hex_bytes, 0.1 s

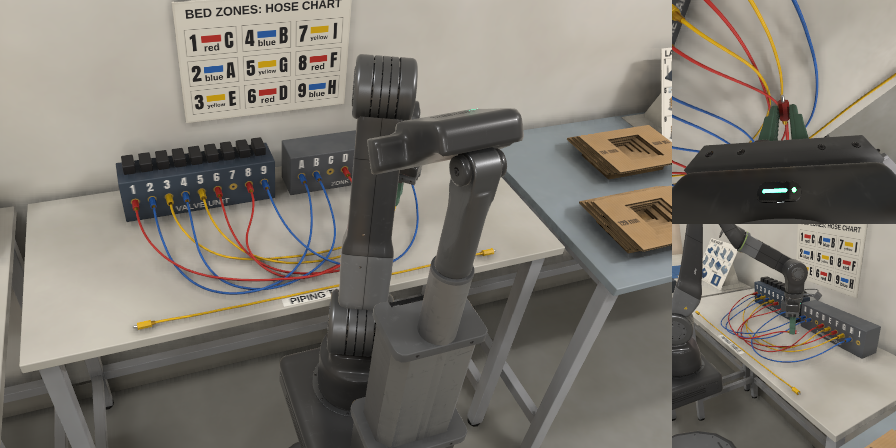R 185 899 1160, 0 100 0, 91 0 -41, 15. Base. Camera 1006, 4 65 76, 100 -6 0

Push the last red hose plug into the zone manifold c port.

85E6FD7FF8087FB6CAFFF800800800
